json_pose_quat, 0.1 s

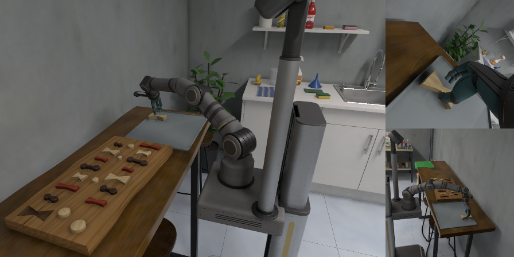R 550 -345 49, 0 0 -100, -2 -100 0, 33, tips 13 16 104, 20 62 106, 6 62 106. Base. Camera -6 864 580, 25 -87 -43, -96 -28 1
{"arm": {"position": [0.550, -0.345, 0.049], "rotation": [0.000, 1.000, -0.011, -0.002], "gripper": 0.033, "thumb": [0.013, 0.016, 0.104], "index": [0.020, 0.062, 0.106], "middle": [0.006, 0.062, 0.106]}, "base": [0.000, 0.000, 0.000]}

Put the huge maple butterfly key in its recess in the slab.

{"arm": {"position": [0.550, -0.346, 0.047], "rotation": [0.002, 1.000, -0.011, 0.000], "gripper": 0.034}}
